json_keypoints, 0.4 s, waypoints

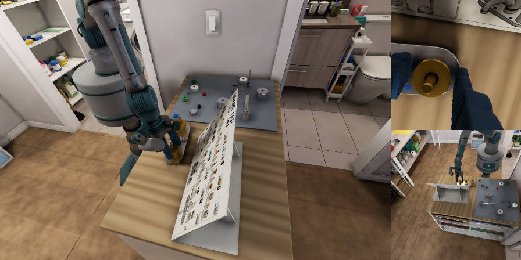R 447 -366 52, 21 -7 -98, -11 -99 4, 54. Base. Camera 694 -761 615, -23 68 -70, 97 25 -8
{"arm": {"points": [422.0, -357.7, 169.4, 451.2, -329.2, 50.7, 442.8, -402.4, 54.0]}, "base": [0.0, 0.0, 0.000]}

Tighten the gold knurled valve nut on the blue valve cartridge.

{"arm": {"points": [438.2, -367.0, 169.9, 445.8, -329.9, 50.2, 470.9, -399.1, 53.0]}, "base": [-0.1, 0.0, 0.000]}
